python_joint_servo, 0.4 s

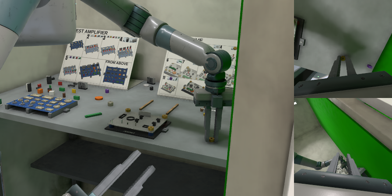R joints -39 37 -36 99 23 74 -148, 221 -216 169, 81 36 46, 59 -43 -69, 30. L joints 57 27 -88 84 62 -74 -48, 592 146 16, 0 0 -100, 96 -29 0, 19. Torso joints 929. Base. Camera 23 -802 512, 32 89 -31, 94 -33 1
right.servo_j([-0.688, 0.642, -0.631, 1.728, 0.408, 1.296, -2.590])
right.gripper.move(0.030)
left.servo_j([0.997, 0.478, -1.531, 1.458, 1.078, -1.300, -0.829])
left.gripper.move(0.019)
torso.move(0.929)
base.move(0.000, 0.000, 0.000)

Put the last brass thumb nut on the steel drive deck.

left.servo_j([1.018, 0.493, -1.522, 1.500, 1.091, -1.331, -0.814])
left.gripper.move(0.000)
